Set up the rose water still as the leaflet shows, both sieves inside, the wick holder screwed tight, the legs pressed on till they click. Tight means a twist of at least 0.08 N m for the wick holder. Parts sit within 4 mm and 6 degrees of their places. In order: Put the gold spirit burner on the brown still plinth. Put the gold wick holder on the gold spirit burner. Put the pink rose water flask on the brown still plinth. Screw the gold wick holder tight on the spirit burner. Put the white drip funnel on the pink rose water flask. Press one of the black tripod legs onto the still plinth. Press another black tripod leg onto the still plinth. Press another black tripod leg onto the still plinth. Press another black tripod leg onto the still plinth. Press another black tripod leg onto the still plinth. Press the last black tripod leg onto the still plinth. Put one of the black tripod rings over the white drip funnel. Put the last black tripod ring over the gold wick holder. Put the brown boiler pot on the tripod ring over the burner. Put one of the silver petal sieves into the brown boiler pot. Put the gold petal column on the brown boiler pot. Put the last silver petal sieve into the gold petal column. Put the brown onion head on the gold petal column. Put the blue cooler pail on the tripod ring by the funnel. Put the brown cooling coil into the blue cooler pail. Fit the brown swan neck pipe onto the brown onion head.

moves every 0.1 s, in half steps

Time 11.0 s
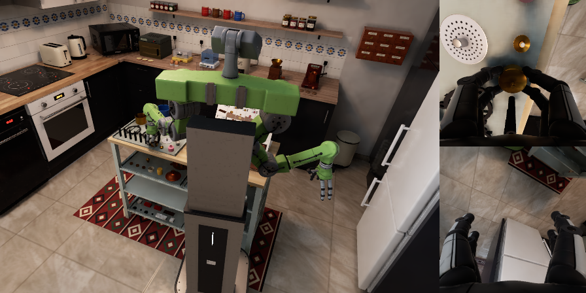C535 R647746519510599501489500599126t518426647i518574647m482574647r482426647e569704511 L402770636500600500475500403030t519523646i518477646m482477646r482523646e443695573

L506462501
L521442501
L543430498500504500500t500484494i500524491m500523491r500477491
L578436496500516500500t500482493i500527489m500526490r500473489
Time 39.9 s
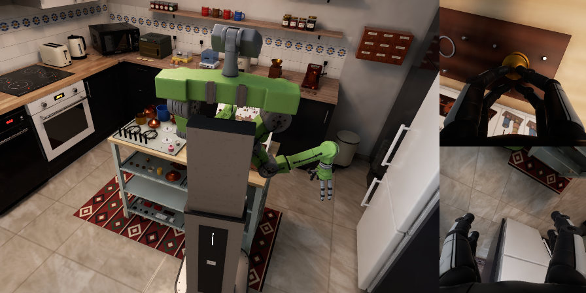C535 R646746519510599501489500599126t518426647i518574647m482574647r482426647e569705511 L533762623512597478405518525008t519511646i518488647m482488646r482512647e493696571

L523512497516610474500t498497500
L521512492514610473500t498498501
L518510485514612473500t498500502
L515510483514610473500t499502502
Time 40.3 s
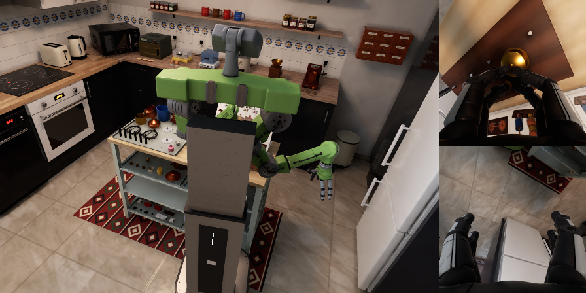C535 R647746519510599501489500599126t518426647i518574647m482574647r482426647e569705511 L537761622512597478455525586003t518506645i518487647m482488646r482512647e494695571

L511510481514610473500t499504502i500501499
L507512481513610475500t499506503
L503512480513610475500t499507503
L499512483513610475500t500508503
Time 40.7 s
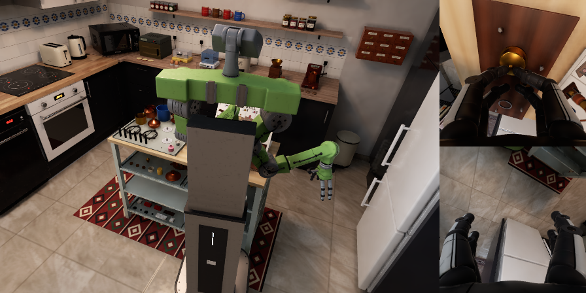C535 R647746519510599501489500599126t518426647i518574647m482574647r482426647e569705511 L537760618512597479532517593006t517508645i518486647m482488646r482512647e493694568

L495512485511610474500t500509503i500503499
L491512488511610474500t500508503i500504499
L487514490513610475500i500506499
L486514496514612473500t501499500
